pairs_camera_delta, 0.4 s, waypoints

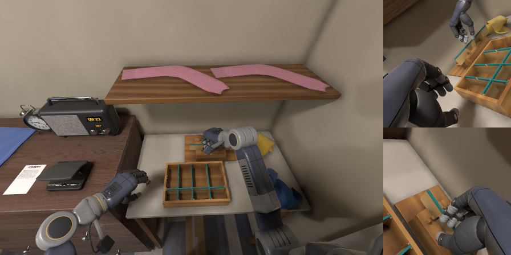R 74 89 700, -6 64 77, -47 -70 54, 15, tips 15 32 124, 21 61 125, 4 62 126, -12 62 122, -28 64 109. L -170 211 551, 27 36 89, -50 84 -19, 29, tips 15 -25 124, 21 -69 125, 4 -69 125, -12 -70 122, -28 -72 109. Base. Head -3 44. Camera 1474, 0 -71 -70

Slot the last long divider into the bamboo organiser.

R: position x=+0 y=-26 z=+38 rotation rx=+0.0 ry=+15.3 rz=+13.7 grip=-1 thumb thumb_x=+0 thumb_y=+0 thumb_z=+0 index index_x=+0 index_y=+0 index_z=+0 ring ring_x=+0 ring_y=+0 ring_z=+0 little little_x=+0 little_y=+0 little_z=+0 | L: position x=+0 y=+0 z=+0 rotation rx=+0.1 ry=+0.0 rz=+0.0 grip=+1 thumb thumb_x=+0 thumb_y=+0 thumb_z=+0 index index_x=+0 index_y=+0 index_z=+0 middle middle_x=+0 middle_y=+0 middle_z=+0 ring ring_x=+0 ring_y=+0 ring_z=+0 little little_x=+0 little_y=+0 little_z=+0 | base forward=+0 left=+0 turn_left=+0.0
